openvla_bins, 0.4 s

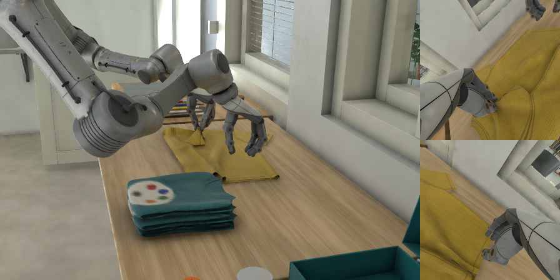R 78 22 1313, -11 95 30, 96 2 29, 29, tips 15 29 134, 25 73 135, 7 73 135, -11 74 132. L -29 -44 1605, -1 94 33, -100 -4 6, 0, tips 17 -40 135, 26 -53 135, 6 -53 136, -11 -51 131. Base. Camera 532, 1 -94 -33

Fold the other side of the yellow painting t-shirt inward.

128 128 128 128 128 128 71 128 128 128 128 128 128 128 128 128 128 128 128 130 128 128 128 128 128 0 128 128 128 128 128 128 128 128 128 128 128 128 128 128 128
